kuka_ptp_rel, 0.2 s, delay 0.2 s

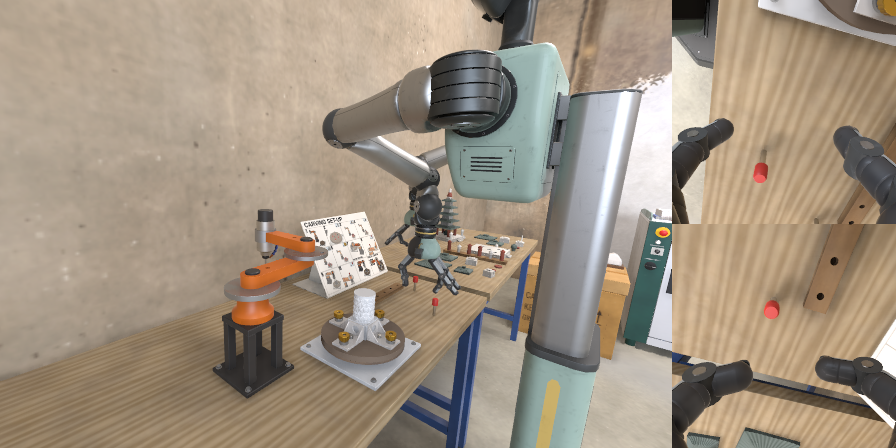R joints 90 65 -115 121 -68 -13 122, 393 -326 182, 0 0 -100, 93 37 0, 39, tips 0 -29 129, 23 102 129, 0 28 131, -23 103 129. L joints 86 -12 -120 117 -65 -16 46, 238 -57 148, 0 0 -100, 99 17 0, 71, tips 0 45 145, 23 -101 131, 0 -43 147, -23 -100 131. Torso joints 881. Base. Camera -125 801 496, 62 -76 -19, -77 -63 4

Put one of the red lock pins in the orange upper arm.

L: PTP_REL {A1 -1.70, A2 -1.75, A3 1.51, A4 -3.31, A5 1.15, A6 -2.10, A7 -1.71}
L: GRIP(43.1)
L: SET_thumb({thumb_x 0.0, thumb_y -1.6, thumb_z -0.5})
L: SET_middle({middle_x 0.0, middle_y 2.6, middle_z -0.5})
